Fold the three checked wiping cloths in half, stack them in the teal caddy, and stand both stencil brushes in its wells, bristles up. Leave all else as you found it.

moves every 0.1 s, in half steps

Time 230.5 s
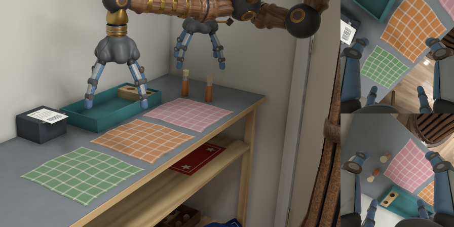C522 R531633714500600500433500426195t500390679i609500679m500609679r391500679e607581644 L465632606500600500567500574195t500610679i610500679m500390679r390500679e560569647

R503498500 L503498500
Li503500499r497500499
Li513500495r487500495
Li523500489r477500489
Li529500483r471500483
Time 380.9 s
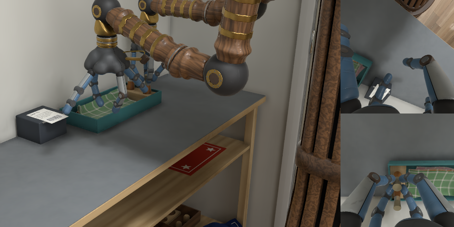C522 R484653719500600500402500481025t500478679i521500678m500523679r477500678e567571655 L457640606500600500569500428050t500535679i646500657m500465679r355500658e537595542

R509438495m500508500r492500501
R522436485r495500500
R536438474t500498500
R555452462e535532467
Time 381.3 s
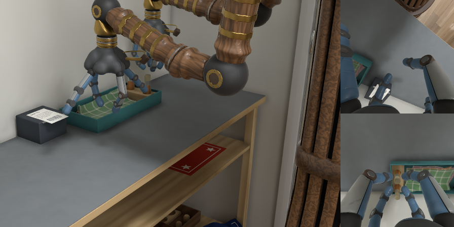C522 R488639716499600501402499481041t500470679i530500678m500530679r469500679e571575651 L457640606500600500569500428050t500535679i646500657m500465679r355500658e537595542

R571464453e547538462
R580474448
R578478449
R568482456
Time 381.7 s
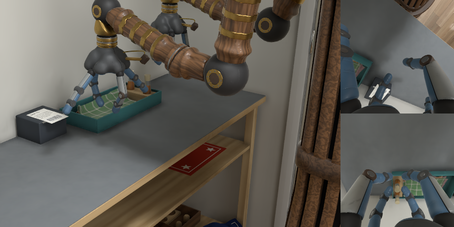C522 R504632705499600501402499481041t500469679i531500678m500530679r469500678e585585641 L458640606500600500569500428050t500535679i646500657m500465679r355500658e537595543

R552486465
R529492481
R510498493
hold
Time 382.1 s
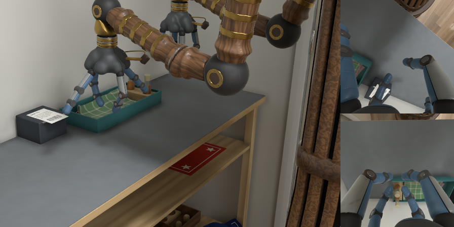C522 R511630700499600501402499481041t500469679i531500678m500530679r469500678e591588638 L457640606500600500569500428050t500535679i646500657m500465679r355500658e537595543

hold
hold
hold
hold
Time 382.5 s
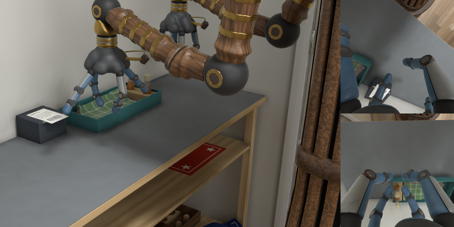C522 R511631700500600500402500481041t500469679i531500678m500530679r469500678e591588639 L457640606500600500569500428050t500535679i646500657m500465679r355500658e537595543

hold
hold
hold
hold
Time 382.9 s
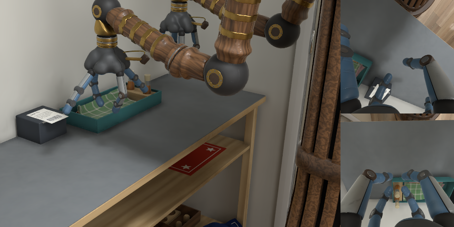C522 R511631700500600500402500481041t500469679i531500678m500530679r469500678e591588639 L457640606500600500569500428050t500535679i646500657m500465679r355500658e537595543

hold
hold
hold
hold
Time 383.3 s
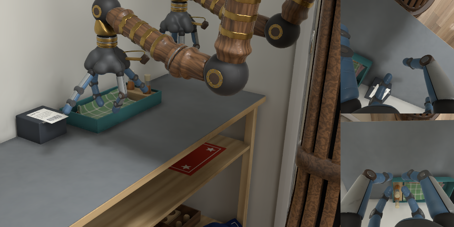C522 R511631700500600500402500481041t500469679i531500678m500530679r469500678e591588639 L457640606500600500569500428050t500535679i646500657m500465679r355500658e537595543

done
